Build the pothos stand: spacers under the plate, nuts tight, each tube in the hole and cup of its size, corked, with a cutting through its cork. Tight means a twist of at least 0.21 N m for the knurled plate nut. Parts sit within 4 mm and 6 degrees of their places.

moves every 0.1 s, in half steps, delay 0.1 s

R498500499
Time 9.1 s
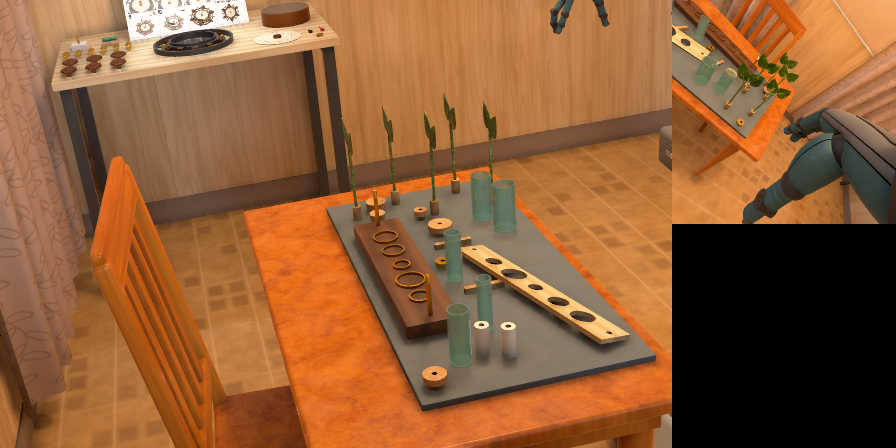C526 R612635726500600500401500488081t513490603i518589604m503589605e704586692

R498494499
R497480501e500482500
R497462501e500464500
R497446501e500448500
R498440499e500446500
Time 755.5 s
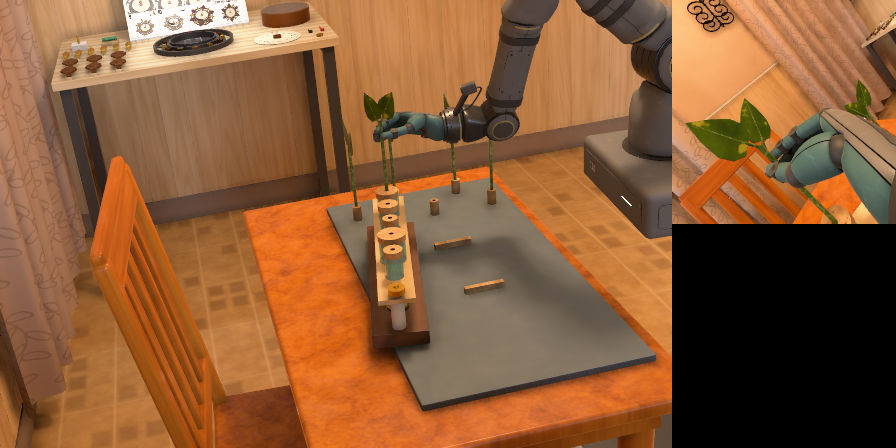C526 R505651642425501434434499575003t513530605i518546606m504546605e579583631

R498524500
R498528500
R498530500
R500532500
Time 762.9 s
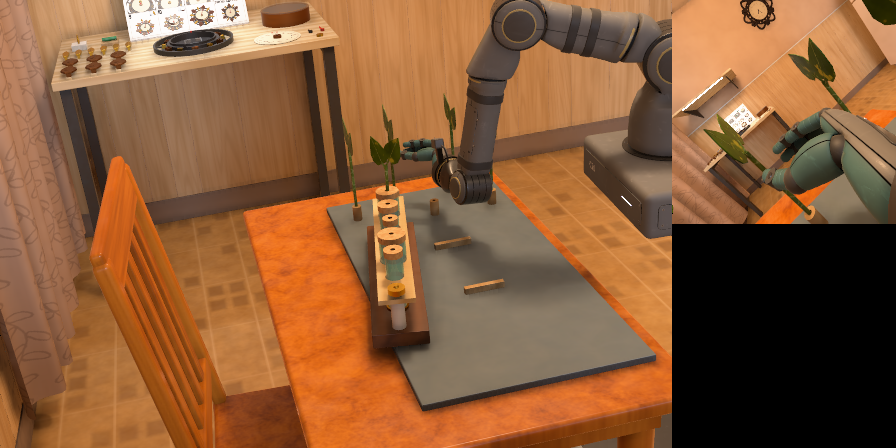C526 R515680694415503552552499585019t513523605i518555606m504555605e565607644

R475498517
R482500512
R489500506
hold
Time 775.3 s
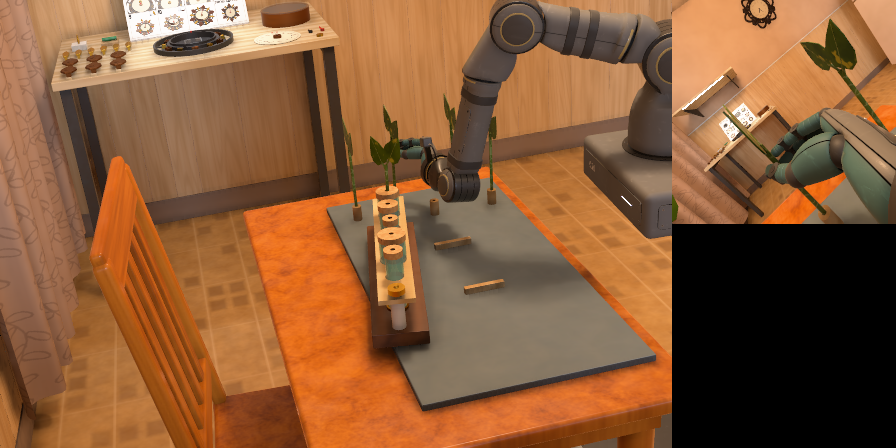C526 R511679696415503552552499585007t512530605i518550605m503549605e565608645

Rt501506498i499497499m500498499
hold
Rm500498499
Rt500504499
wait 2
R500498500
R500494500
R500488502
R500482502
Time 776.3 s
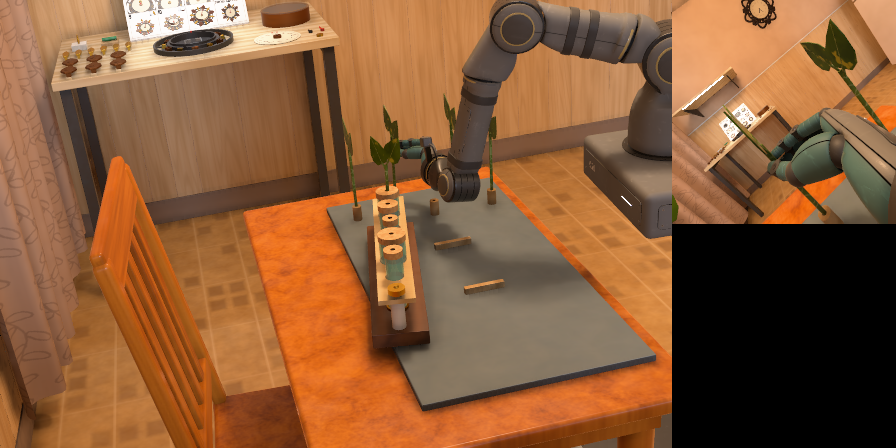C526 R511679696415503552552499585003t512533604i517548605m503548605e565608645

R500476500
R500472500
R500472500
R500472500
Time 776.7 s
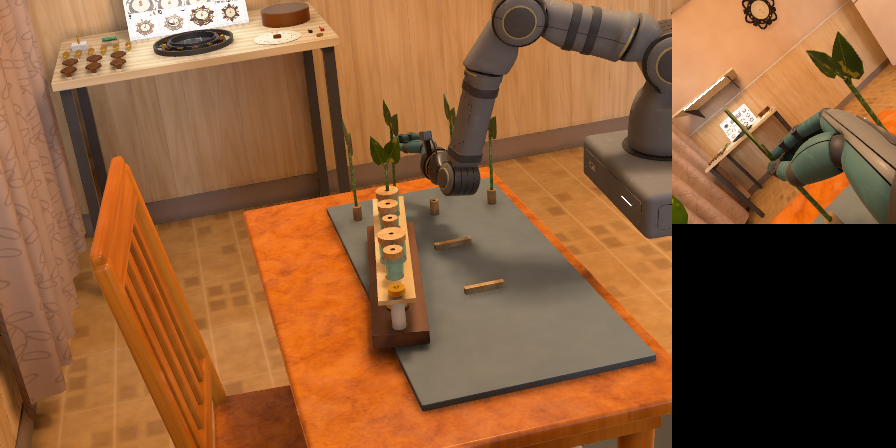C526 R511676696415503552552499585003t512533604i517548605m503548605e566605645

R500476500
R500476500
R500482500
R500488500
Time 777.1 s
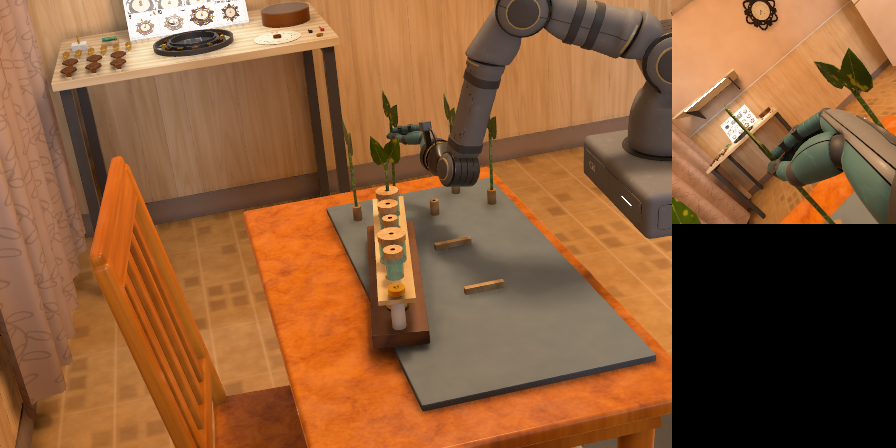C526 R511671696415503552552499585003t512533604i517548605m503548605e567601645

R500494500
hold
hold
hold
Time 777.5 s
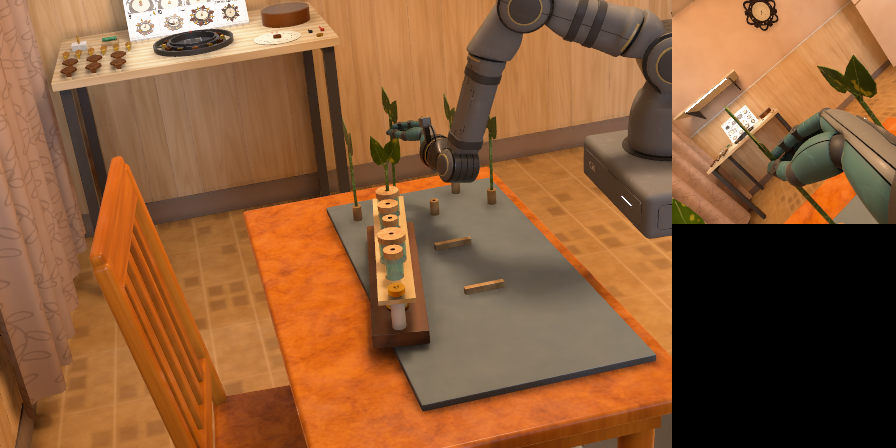C526 R511670696415503552552499585003t512533604i517548605m503548605e568600645

R502496500
R503490495
R506478491
R507468484
R511458473500498500500
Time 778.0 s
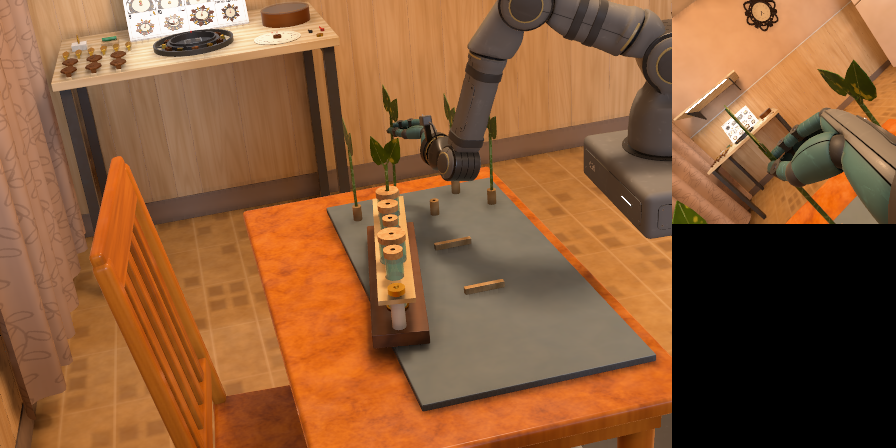C526 R512668695415503552552499585003t512533604i517548605m503548605e569598644

R511452463
R512452451500496500500
R515452442500494500500
R517454435500492500500
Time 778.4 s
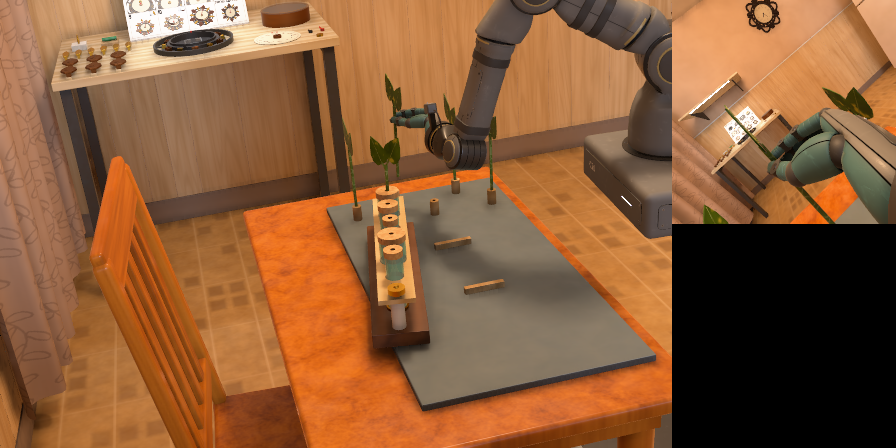C526 R514661690414503551551499586003t512533604i517548605m503548605e572591642

R520454430500490502500
R521454424500488502500
R521454422500488502500
R519456423500488500500
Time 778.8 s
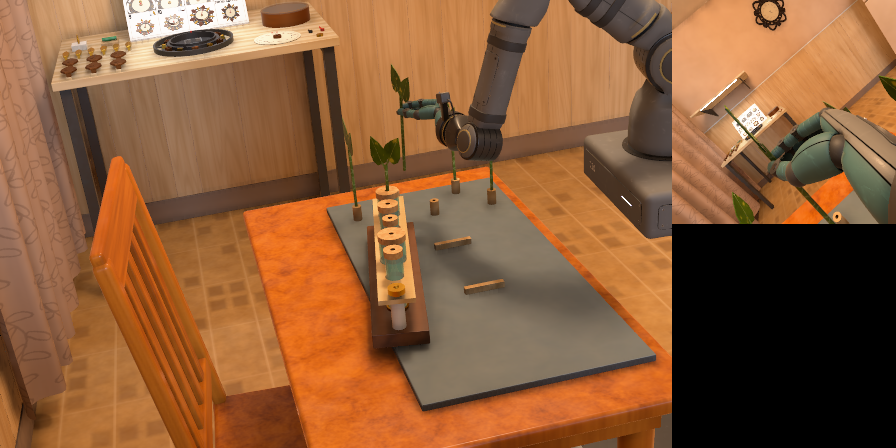C526 R517653677411502546546499589003t512533604i517548605m503548605e578583637

R515462423500488500500
R512470420500488498500
R509478416500488498500
R509486412500488498500
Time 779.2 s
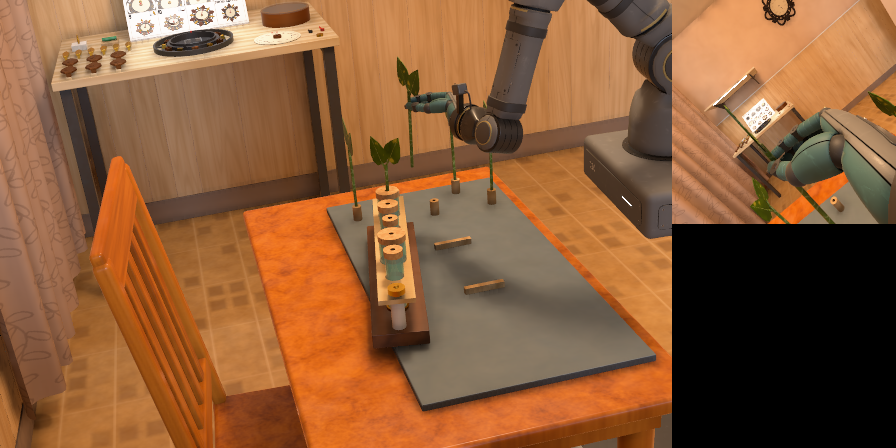C526 R520646663408503539539499592003t512533604i517548605m503548605e585577633

R506492409500486498500
R507496407500484498500
R507496407500484498500
R510496408500484498500t499504499i501497499m500499500
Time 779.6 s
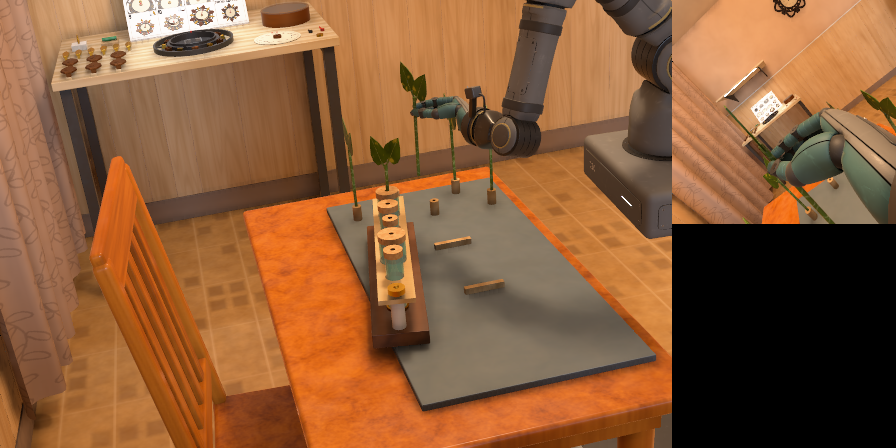C526 R521644647405504532532499595003t512533604i517548605m503548605e587576628

R508496409498486498500
R503496407500486498500
R499496406500486498500
R500494408500486498500
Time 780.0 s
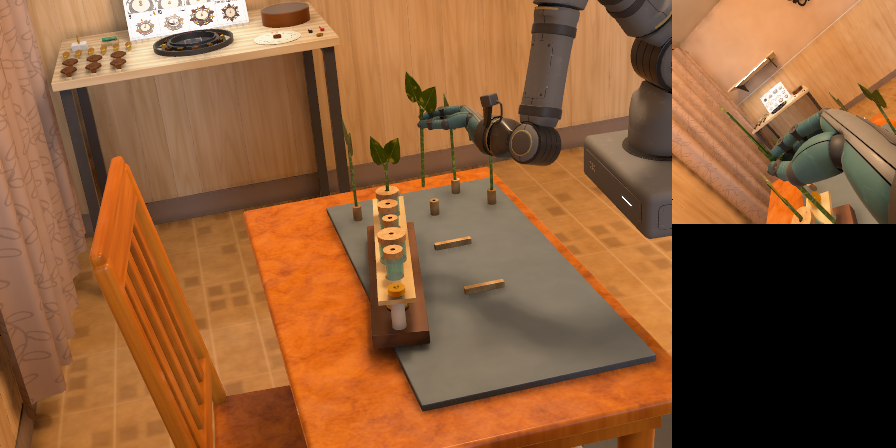C526 R523643631403505523523499597003t512533604i518548605m503549605e588576623

R498492413500486498500
R495494417500488498500
R490498420500492498500
R480500422
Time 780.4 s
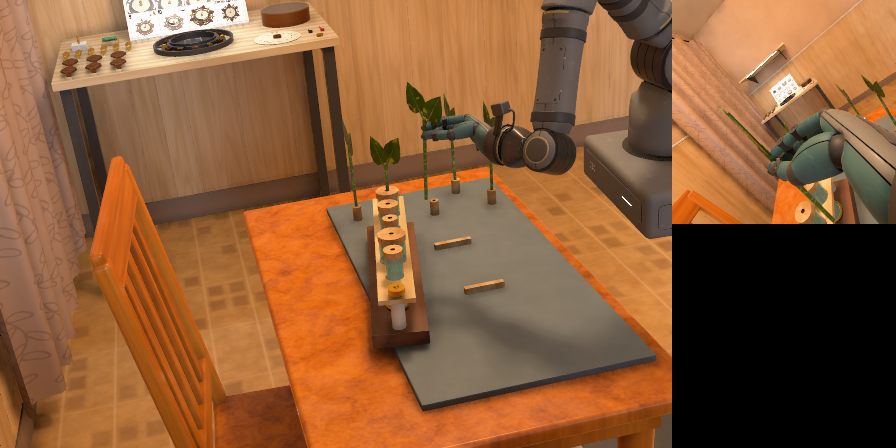C526 R523642615401507515515499599003t512533604i518548605m503549605e588577619

R472500424500496500500
R467502427
R467502429500498500500
R467502431t501504498m500497499
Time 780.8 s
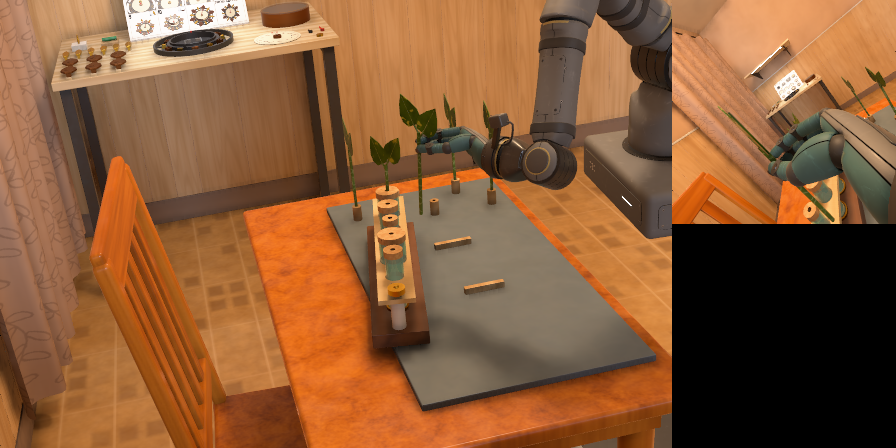C526 R518643601401507513513499599003t512533604i518548605m503549605e585582613

R466500435
R468500443
R468500455
R472504465
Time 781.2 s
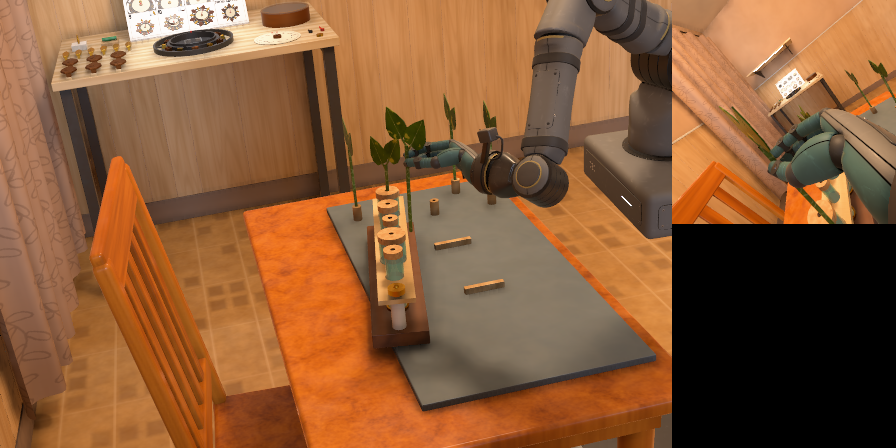C526 R513643589401507514514499599002t512533604i518548605m503548605e582589607

R474506475
R478508480
R479506486
R483504489
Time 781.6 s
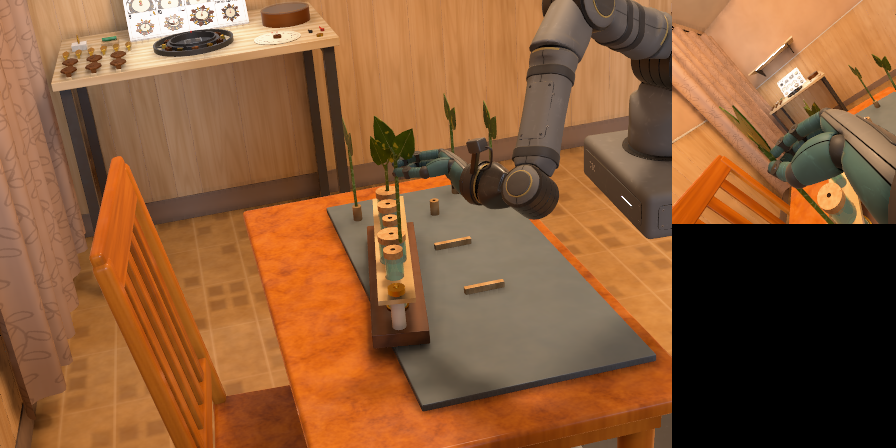C526 R508644584401507513513499599002t512533603i518548605m503548605e581594604

R489502494
R493500497
hold
Rt501504499i499497499
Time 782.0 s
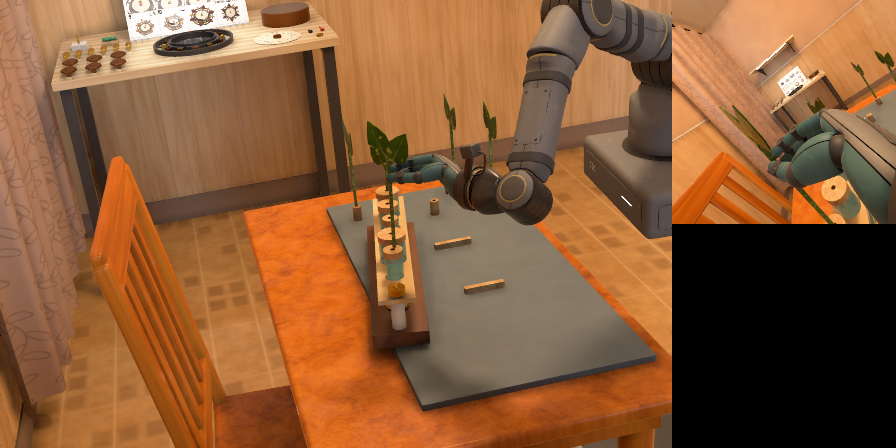C526 R506645582401507513513499599002t512533603i518548605m503548605e580596603

hold
hold
hold
hold
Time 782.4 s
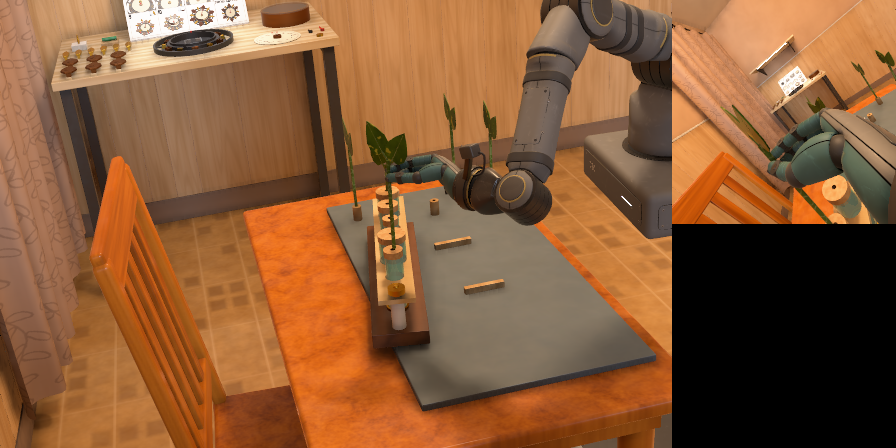C526 R506645582401507513513499599002t512533604i518548605m503548605e580596603

R499498504
hold
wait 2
R499500504
hold
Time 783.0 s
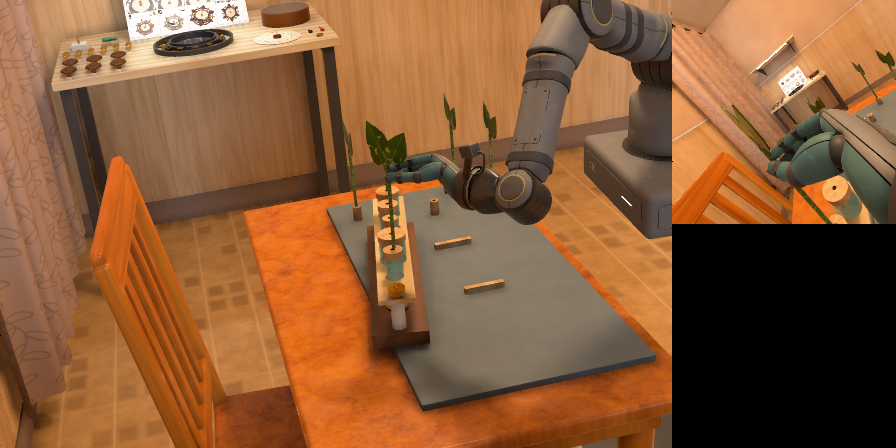C526 R506644582401507513513499599002t512533604i518548605m503548605e580596603

R499502506
R502502508
R502502508
R502500508
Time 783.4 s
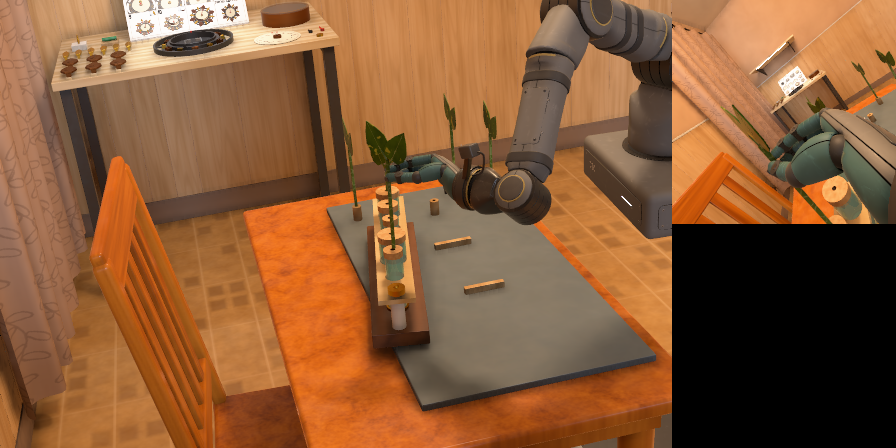C526 R506645583401507513513499599002t512533604i518548605m503548605e580596603

hold
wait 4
R498500502
R496500503
R495502503
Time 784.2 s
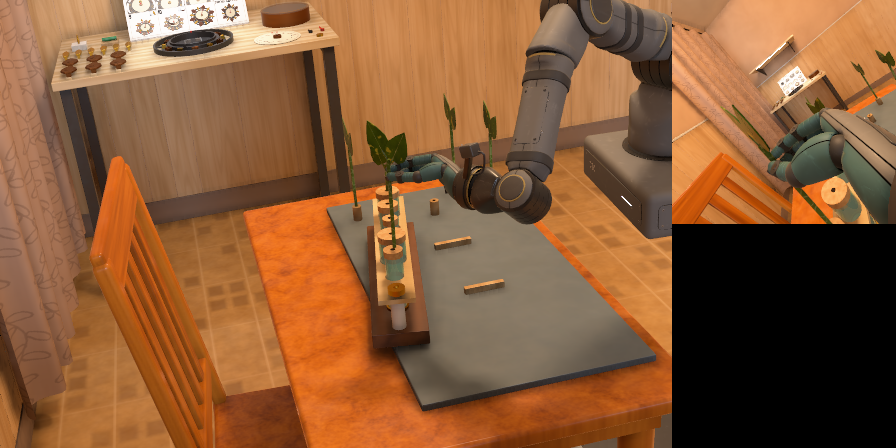C526 R506645583401507513513499599002t512533604i518548605m503548605e580595604

R495504505
hold
hold
R498502502
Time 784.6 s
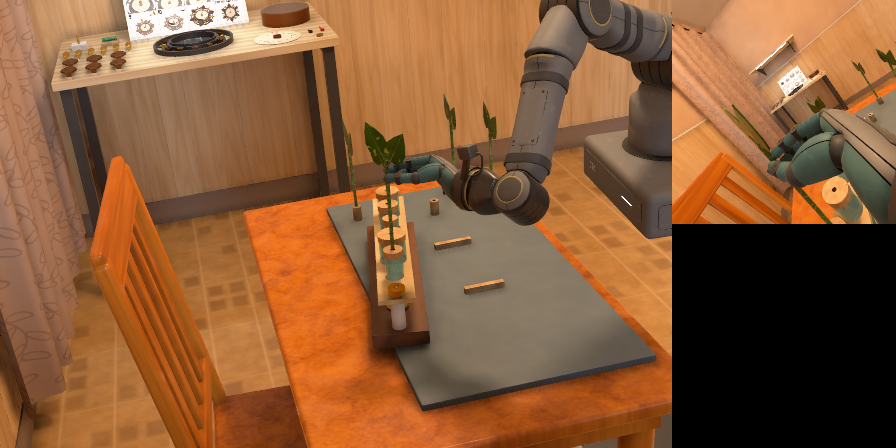C526 R505646584401507513513499599002t512533604i518548605m503548605e580596604

R498502502
R498504502
hold
R498502502
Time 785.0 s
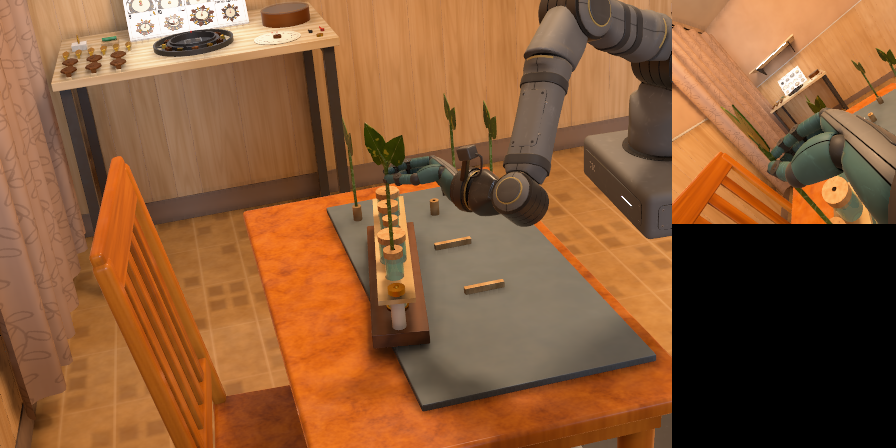C526 R505646584401507513513499599002t512533604i518548605m503548605e580596604

R498502502
hold
hold
hold
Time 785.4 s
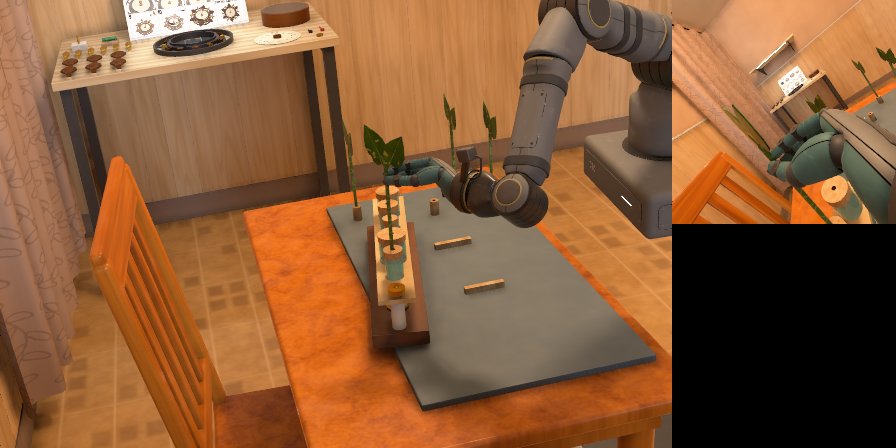C526 R505647584401507513513499599002t512533604i518548605m503548605e579597604

R500502502
R500504502
R501508504
R499510504
R499514504
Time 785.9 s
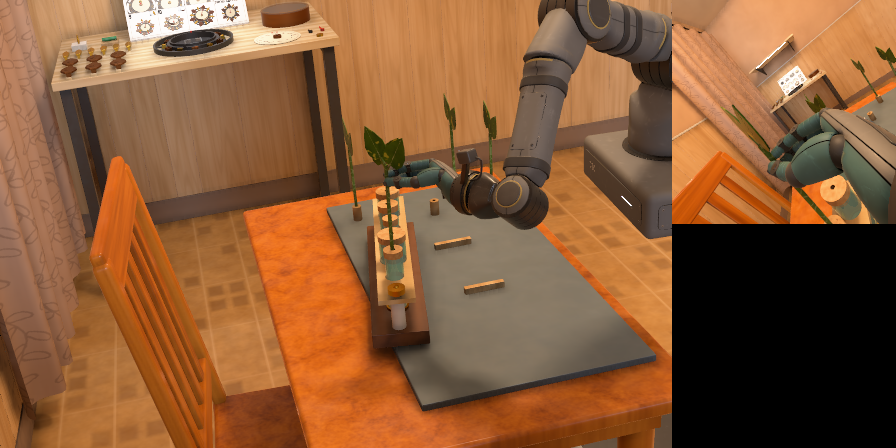C526 R505647584401507513513499599002t512533604i518548605m503548605e579597603

R498518502
R500522500
R502524500
R500526500
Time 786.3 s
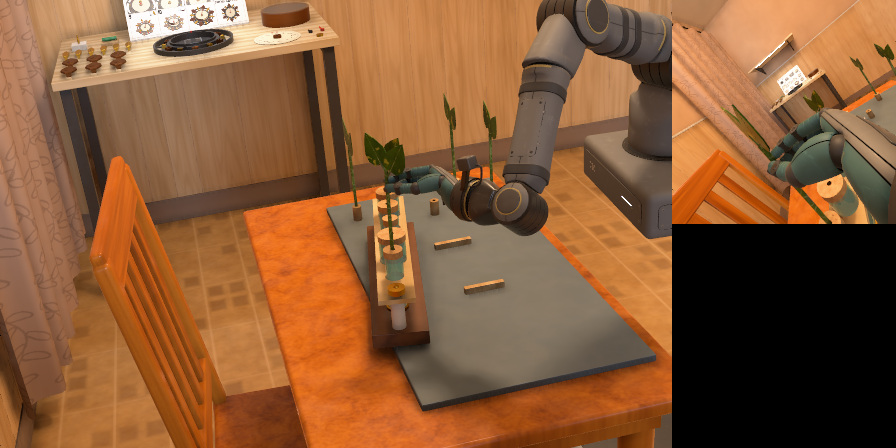C526 R505650584401507513513499599002t512533604i518548605m503548605e578599603

R500528502
R498532502
R498532500
R496532503
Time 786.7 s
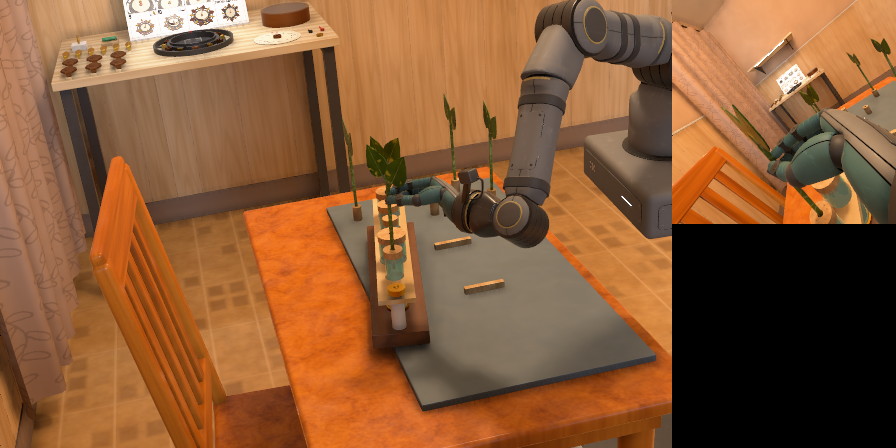C526 R505655584401507513513499599002t512533604i518548605m503548605e578602602

R497530505
R499530504
R500530502
R500532500
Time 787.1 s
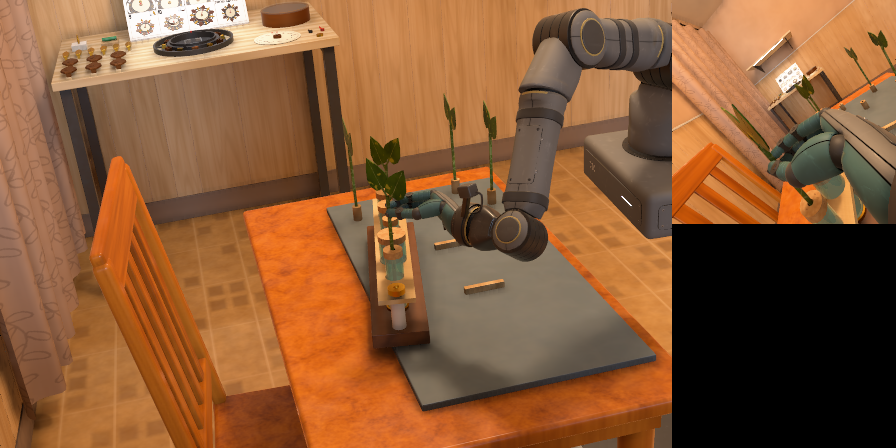C526 R504661584401507513513499599002t512533604i518548605m503548605e576606600

R500530500
R500528502
R500524502
R500520502
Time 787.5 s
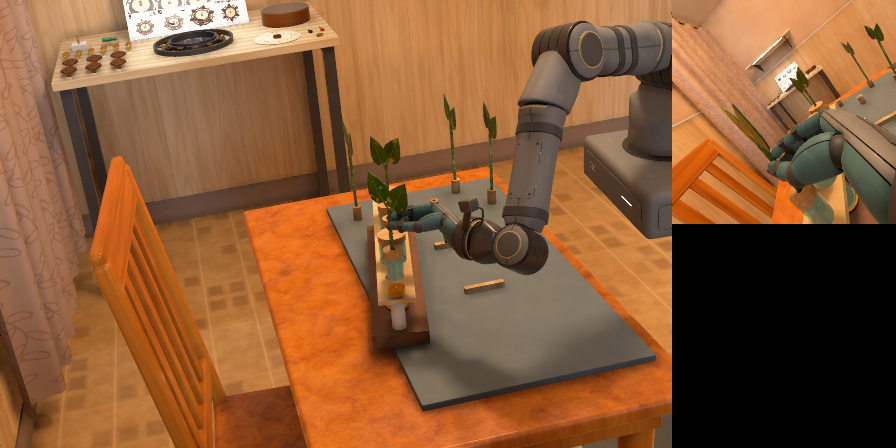C526 R505666584401507513513499599002t512533604i518548605m503548605e576611599

R500516502
R500514502
R498512502
R500510502
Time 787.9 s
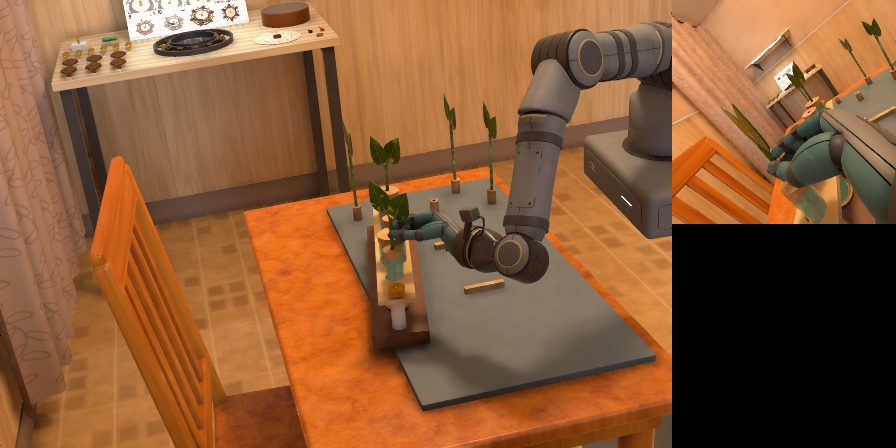C526 R505670584401507513513499599002t512533604i518548605m503548605e575613599

hold
R500504502
hold
Rt500503499
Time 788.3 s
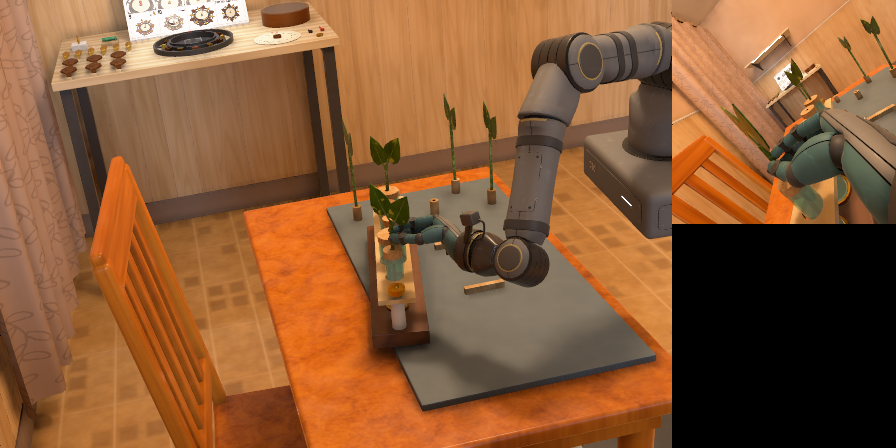C526 R505671584401507513513499599002t513533604i518548605m503548605e575614598

R500500502
hold
Ri500498499
Rt500501500i500499500m500499500
Rt500499500i500501500m500501500
Rt500499500i500502500m500502500
Rt500498500i500502500m500503500
Rt500497500i500503500m500503500
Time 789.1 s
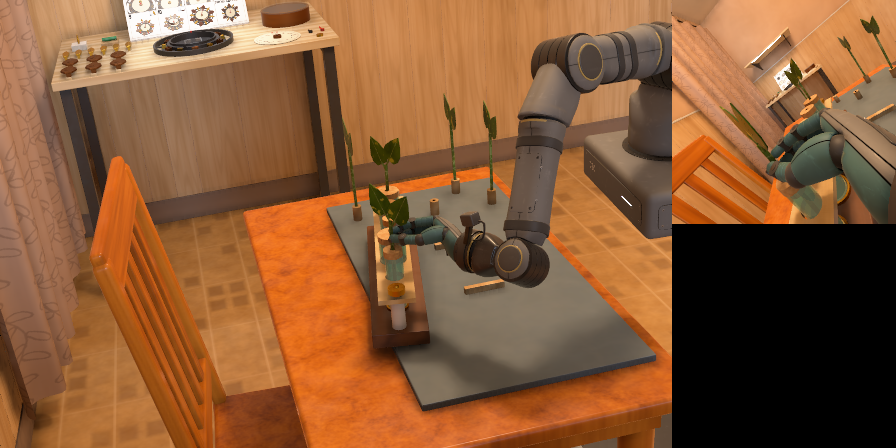C526 R505671584401507513513499599005t513532604i518549605m503549605e575614598

Rt500493500i500506500m500506500
Rt500493500m500506500
Rt500494500i500504500
hold
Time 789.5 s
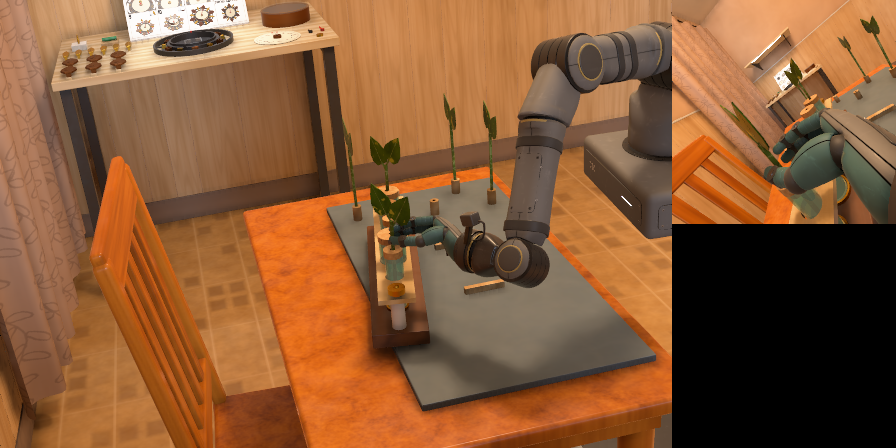C526 R505671584401507513513499599017t513525604i518555605m503555605e575614598

hold
Ri500501501
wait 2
R504498501
R510498500
R520498500
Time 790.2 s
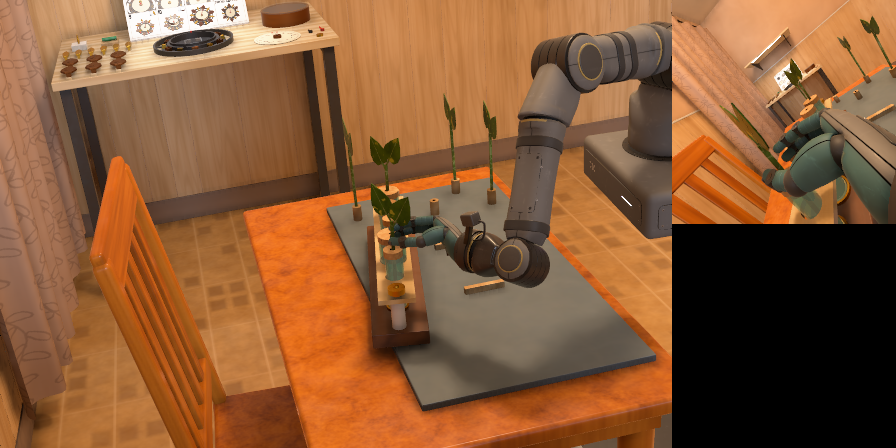C526 R505671584401507513513499599021t513523604i518557606m503556605e575614598

R529498500
R538496505
R546496513
R550498533
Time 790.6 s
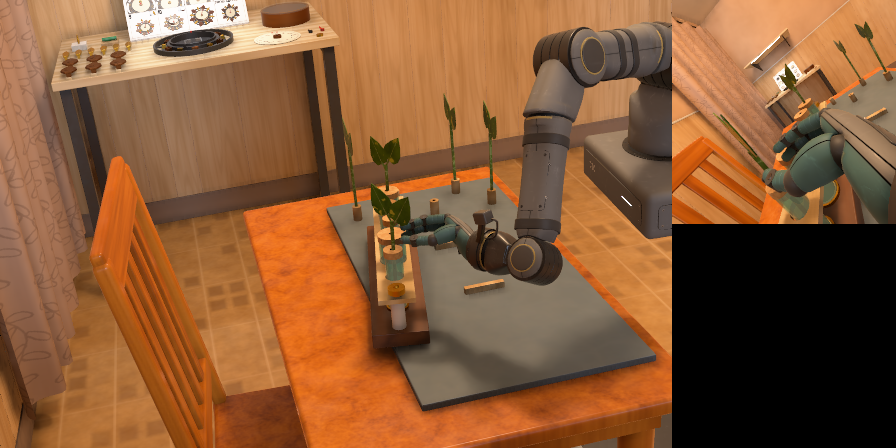C526 R510671584401507513513499599021t513523604i518557606m503556605e576612598

R548502553e504464511
R539506580e502460520
R532506598
R526506609
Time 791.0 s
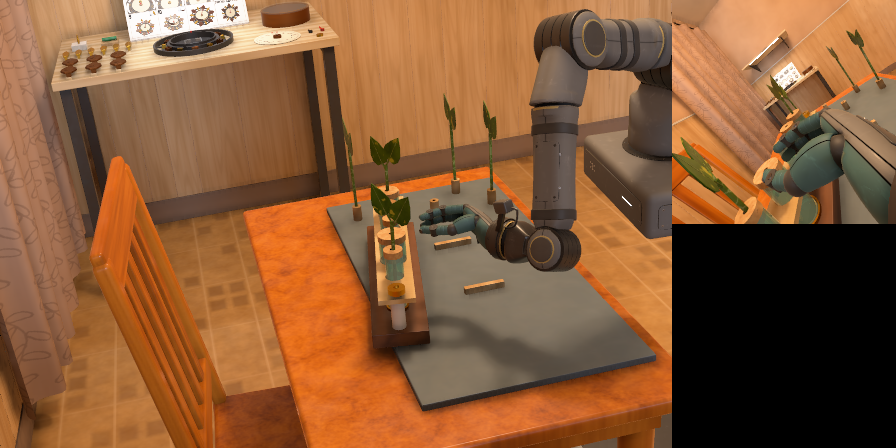C526 R518672593401507512512499599021t513523604i518557606m503556605e577606600

R523506610
R519506612
R517508613
R509510614498500502500
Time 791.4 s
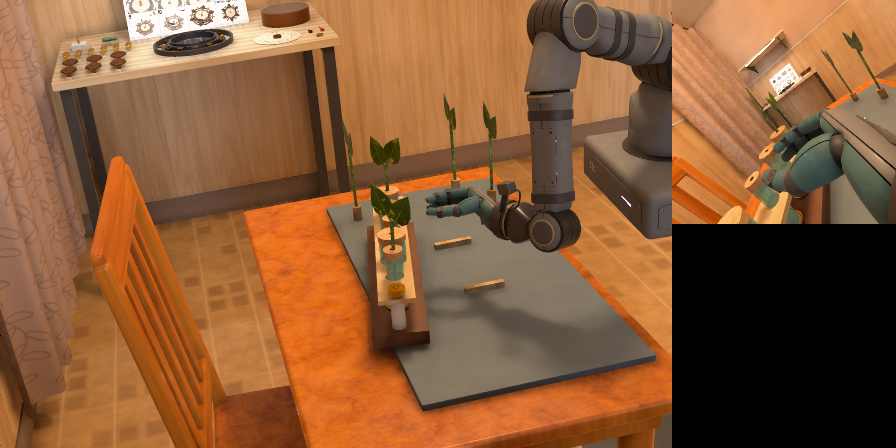C526 R522673612401507512512499599021t513523604i518557606m503556605e576600606

R501508612
R495510613
R495510615500500502500
R495510613500498502500
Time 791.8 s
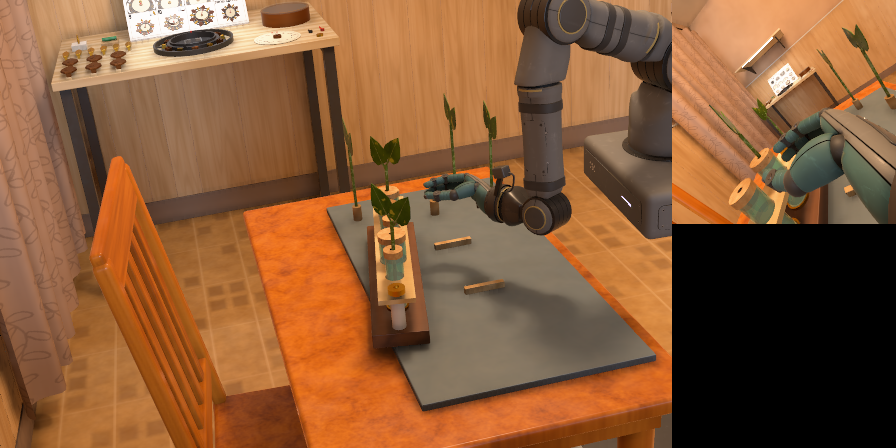C526 R523675632401506512512500599021t513523604i518557606m503556605e573598613

R492510612
R488508613
R486508613500500502500
R482506612498498502500
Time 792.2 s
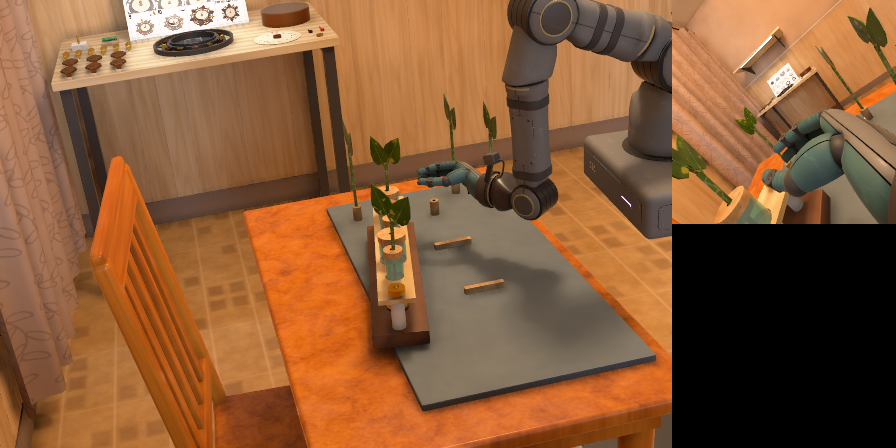C526 R521676651401505511511500599021t513523604i518557606m503556605e570599620

R481506606
R473506597
R465508589500500500500i500499500
R449508578m500499500
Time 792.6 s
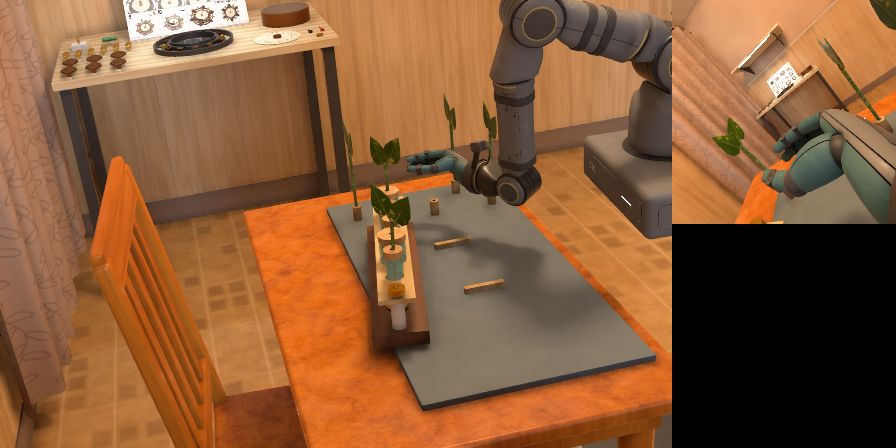C526 R517677669401504510510500600021t513523604i518557606m503556605e568601627

R434506569m501500500
R426504556500500500500t500500501m500499500
R423504544
R431504531t500501500
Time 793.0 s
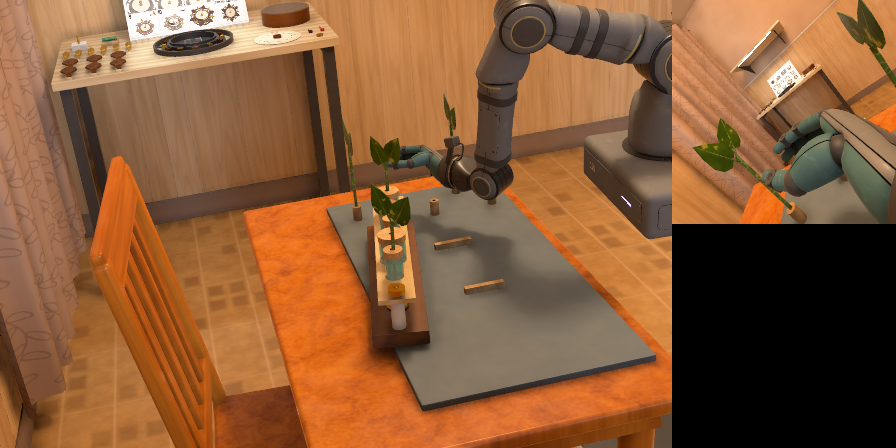C526 R506679681401503510510500600020t513523604i518556606m503556605e566605633

R439502519
R451502510
R458500505
R466500503
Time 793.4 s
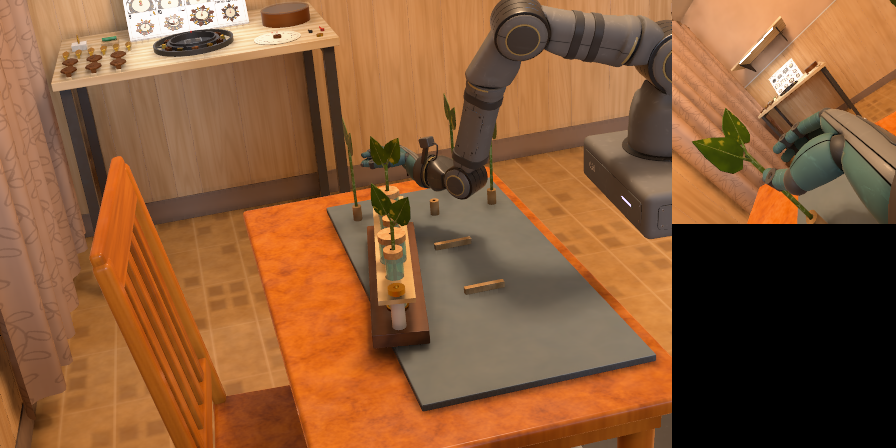C526 R496679684401503510510500600019t513524604i518556606m503555605e564608636

R472500502
R480500502
R486502503
hold
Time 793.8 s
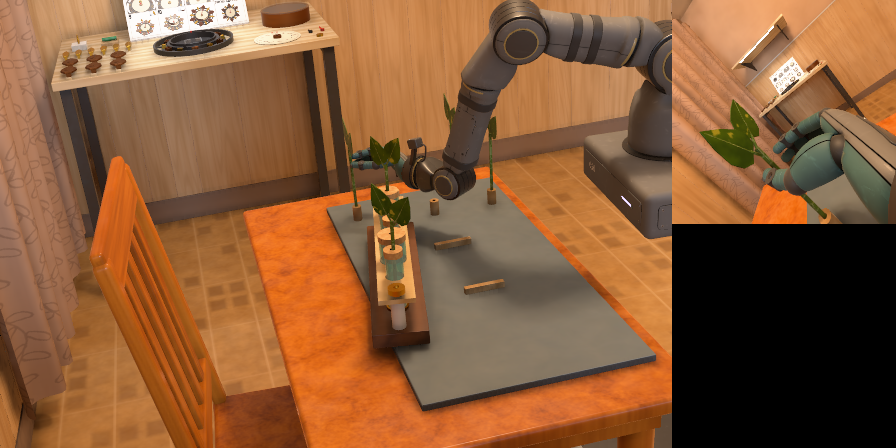C526 R491679685401503510510500600019t513524604i518556606m503555605e564610636

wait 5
R500500498
hold
hold
hold
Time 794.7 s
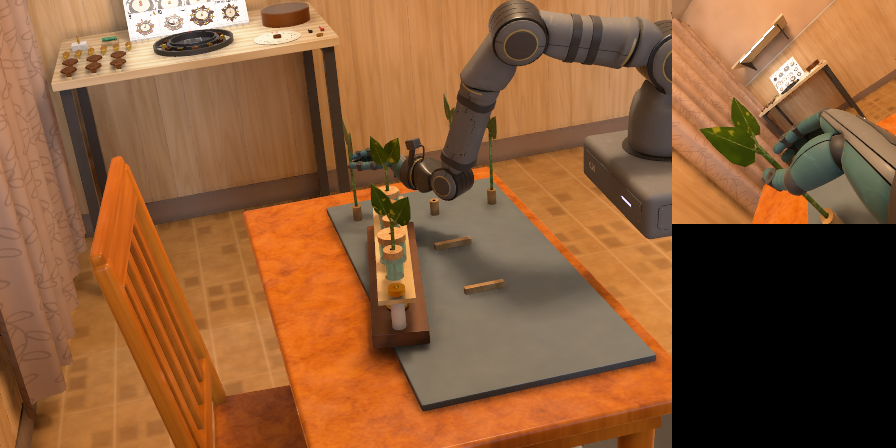C526 R490680685401503510510500600019t513524604i518556606m503555605e564610636

hold
hold
R498500500
R496500501
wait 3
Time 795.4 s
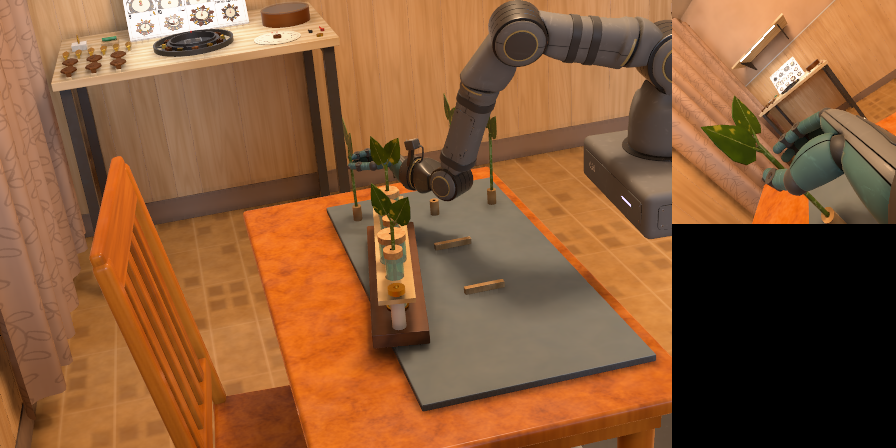C526 R490680684401503510510500600019t513524604i518556606m503555605e564611636

Rt500502500i500496499m500497500
Rt500504500i500493500m500495500
Rm500495500
Rt500504500i500495500m500495500
Rt500504500m500496500
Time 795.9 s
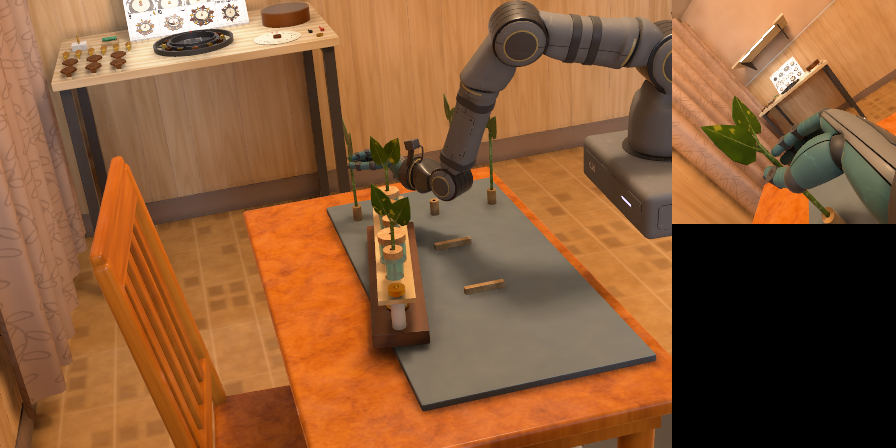C526 R490680685401503510510500600011t513527604i518550606m503551605e564611636

Rt500504500
Rt500501499i500497499
Rt500504499i500496499m500498499
Ri500495499
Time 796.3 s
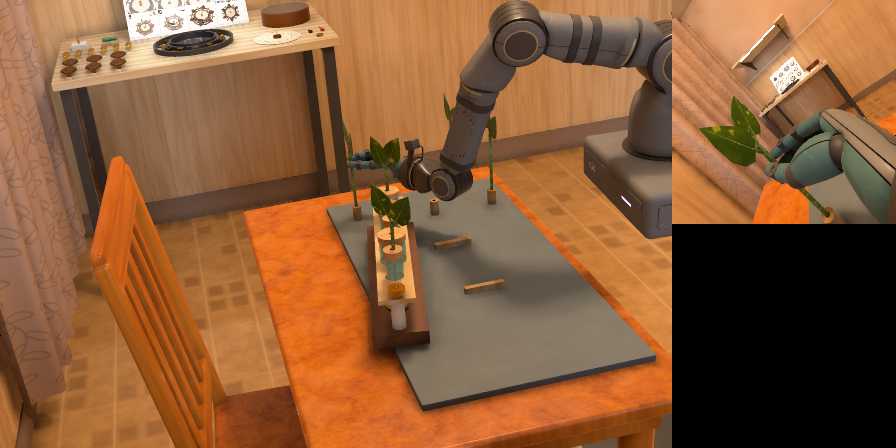C526 R490680685401503510510500600005t513530604i518547605m503548605e564611636

Rt500504499
Rt500504499
Rm501498500
hold
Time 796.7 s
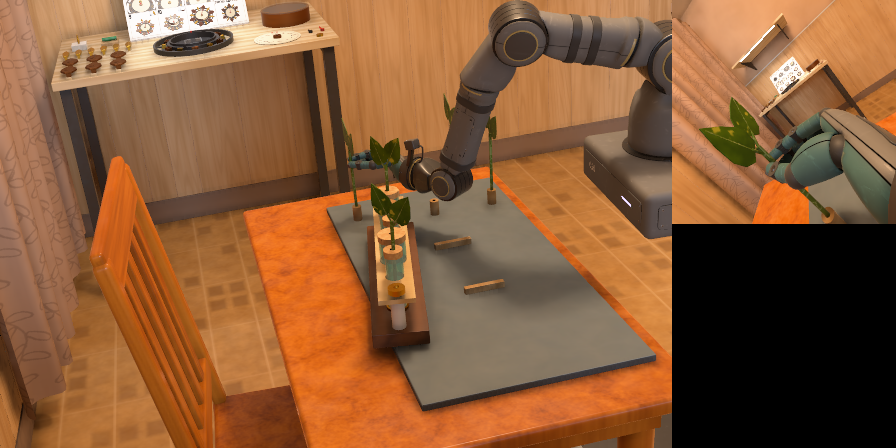C526 R490680684401503510510500600003t513530604i518545605m503547605e564611636

Rt500505499
Rt500504499
Rt500501500i500499500m500500499
Rt500499500i500501500m500501500
Rt500498500i500501500m500502500
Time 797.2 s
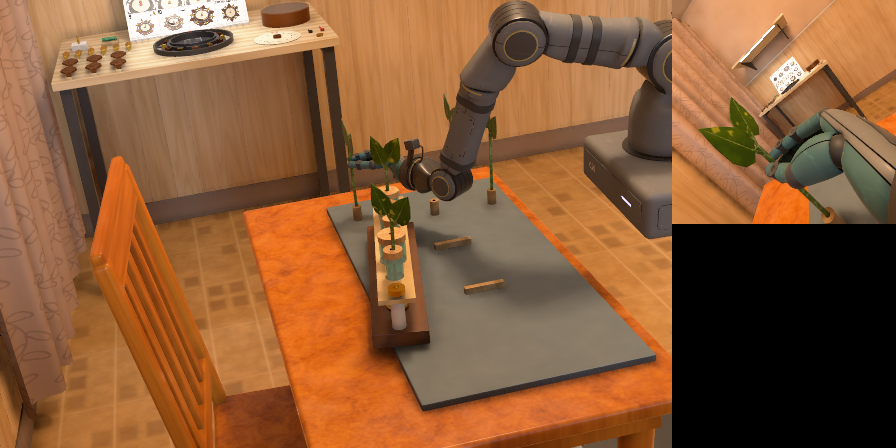C526 R490680685401503510510500600004t513530604i518546606m504547605e564611636

Rt500498500i500502500m500502500
Rt500497500i500503500m500503500
Rt500497500i500505500m500505500
Rt500499500i500505500
hold
